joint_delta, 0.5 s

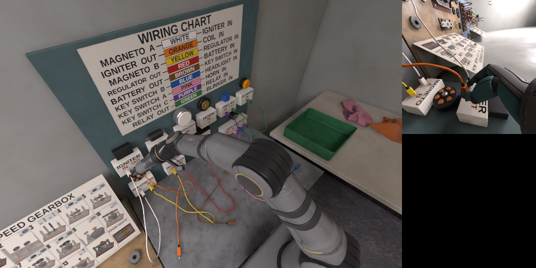R joints -21 35 -13 87 -97 -42 32, 615 216 240, 61 12 -78, -1 99 14, 1, tips 12 30 104, 13 51 105, 6 38 53. Torso joints 596. Base. Camera 124 252 800, 60 -40 -69, -62 -78 -8

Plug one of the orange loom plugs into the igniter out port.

R503544483421448463585499t501511497i502488496m500500500
